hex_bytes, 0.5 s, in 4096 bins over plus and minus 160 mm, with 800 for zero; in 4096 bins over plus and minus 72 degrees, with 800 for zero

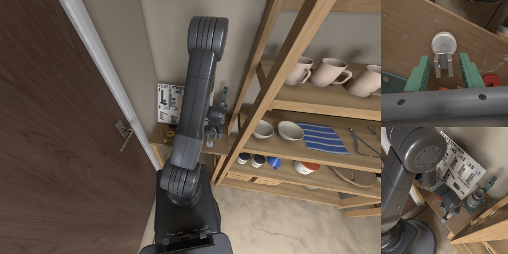R 136 700 476, 0 100 0, -94 0 -34, 42. Camera 794, 0 78 63, 100 0 0

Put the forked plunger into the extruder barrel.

7FD8048027FD803800FFF
